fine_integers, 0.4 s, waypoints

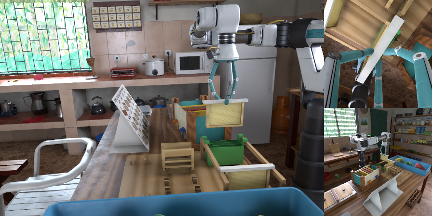R 477 -44 281, 0 0 -100, -32 -95 0, 20, tips 0 -16 200, 13 9 200, -13 9 200. Base. Camera 1018 672 496, -36 -90 -26, -92 38 -4
47723,-4438,28094,-30968,5077,-25,1953,0,-1584,20044,1329,935,19977,-1345,938,20028,0,0,0

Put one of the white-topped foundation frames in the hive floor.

42998,-21196,31297,-31116,4486,89,469,0,518,19345,681,-503,19531,-652,-502,19625,0,25,0
